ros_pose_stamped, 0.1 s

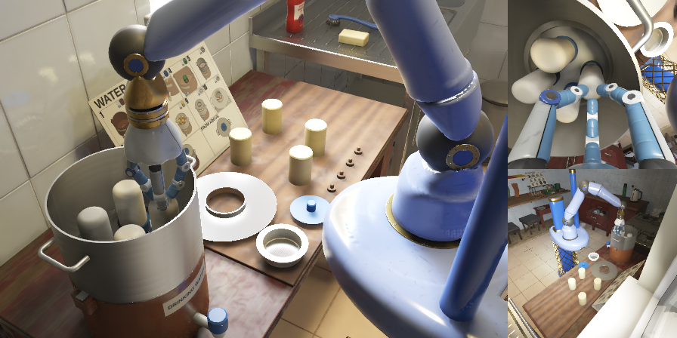R 382 337 273, 0 0 -100, -92 -39 0, 16, tips 0 -16 147, 14 8 147, -14 8 147. Base. Camera -148 672 805, 54 -57 -62, -73 -68 -1
pose: {position: {x: 0.3824, y: 0.3373, z: 0.2728}, orientation: {x: 0.834, y: -0.551, z: 0.002, w: 0.001}}
gripper: {position: 0.0160}
thumb: {thumb_x: 0.0000, thumb_y: -0.0158, thumb_z: 0.1466}
index: {index_x: 0.0137, index_y: 0.0081, index_z: 0.1468}
middle: {middle_x: -0.0142, middle_y: 0.0081, middle_z: 0.1468}
base: {forward: 0.0000, left: 0.0000, turn_left: 0.000}

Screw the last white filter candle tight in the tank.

pose: {position: {x: 0.3823, y: 0.3376, z: 0.2660}, orientation: {x: 0.832, y: -0.555, z: 0.002, w: 0.001}}
gripper: {position: 0.0166}
thumb: {thumb_x: 0.0000, thumb_y: -0.0157, thumb_z: 0.1466}
index: {index_x: 0.0139, index_y: 0.0085, index_z: 0.1467}
middle: {middle_x: -0.0146, middle_y: 0.0081, middle_z: 0.1471}
base: {forward: 0.0000, left: 0.0001, turn_left: 0.000}
